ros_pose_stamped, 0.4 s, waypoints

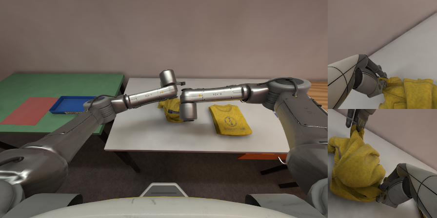R 544 -138 856, 1 0 -100, 91 -42 1, 0, tips 17 42 135, 26 55 136, 5 49 134, -11 51 132. L 722 -23 910, 0 0 -100, -99 -12 0, 0, tips 20 -56 129, 28 -62 136, 6 -58 134, -11 -54 132. Base. Head 0 50. Camera 134 -1 1449, 64 0 -77, 0 -100 0
right_pose: {position: {x: 0.5444, y: -0.1377, z: 0.8558}, orientation: {x: 0.841, y: 0.541, z: 0.002, w: 0.003}}
right_gripper: {position: 0.0000}
right_thumb: {thumb_x: 0.0171, thumb_y: 0.0422, thumb_z: 0.1348}
right_index: {index_x: 0.0260, index_y: 0.0554, index_z: 0.1361}
right_middle: {middle_x: 0.0053, middle_y: 0.0493, middle_z: 0.1345}
right_ring: {ring_x: -0.0109, ring_y: 0.0514, ring_z: 0.1316}
left_pose: {position: {x: 0.7222, y: -0.0228, z: 0.9096}, orientation: {x: -0.749, y: 0.663, z: 0.000, w: 0.002}}
left_gripper: {position: 0.0000}
left_thumb: {thumb_x: 0.0200, thumb_y: -0.0564, thumb_z: 0.1289}
left_index: {index_x: 0.0281, index_y: -0.0619, index_z: 0.1362}
left_middle: {middle_x: 0.0056, middle_y: -0.0580, middle_z: 0.1342}
left_ring: {ring_x: -0.0111, ring_y: -0.0543, ring_z: 0.1315}
base: {forward: 0.0000, left: 0.0000, turn_left: 0.000}
head: {pan: 0.001, tilt: 0.874}

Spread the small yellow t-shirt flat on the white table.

right_pose: {position: {x: 0.5521, y: -0.1441, z: 0.9064}, orientation: {x: 0.816, y: 0.578, z: 0.002, w: 0.007}}
right_gripper: {position: 0.0005}
right_thumb: {thumb_x: 0.0233, thumb_y: 0.0856, thumb_z: 0.1101}
right_index: {index_x: 0.0178, index_y: 0.0287, index_z: 0.1222}
right_middle: {middle_x: 0.0054, middle_y: 0.0381, middle_z: 0.1276}
right_ring: {ring_x: -0.0110, ring_y: 0.0516, ring_z: 0.1315}
left_pose: {position: {x: 0.7171, y: -0.0021, z: 0.9689}, orientation: {x: -0.735, y: 0.678, z: -0.006, w: 0.003}}
left_thumb: {thumb_x: 0.0220, thumb_y: -0.0815, thumb_z: 0.1129}
left_index: {index_x: 0.0200, index_y: -0.0358, index_z: 0.1239}
left_middle: {middle_x: 0.0056, middle_y: -0.0473, middle_z: 0.1287}
left_ring: {ring_x: -0.0111, ring_y: -0.0533, ring_z: 0.1315}
base: {forward: 0.0000, left: 0.0001, turn_left: 0.000}
